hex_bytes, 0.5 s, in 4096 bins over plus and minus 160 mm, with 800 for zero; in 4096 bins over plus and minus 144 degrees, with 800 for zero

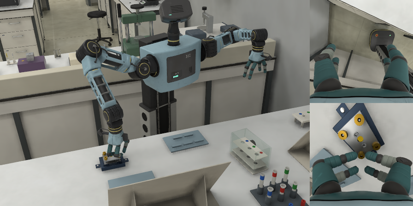R -199 932 1217, 3 100 -1, 34 0 94, 13, tips 19 -15 109, 19 15 109, -19 14 108, -19 -14 108. L 535 777 1733, 0 100 0, -81 0 -59, 112, tips 19 66 131, 19 -66 131, -19 -66 131, -19 66 131. Base. Camera 988, -2 48 88, 100 4 0

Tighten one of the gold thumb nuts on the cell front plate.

A2B8FC7EF7EA7FD527E0E800800800800800800800800800800800800800800800800800800000800800800800800800800800800800800800800800800
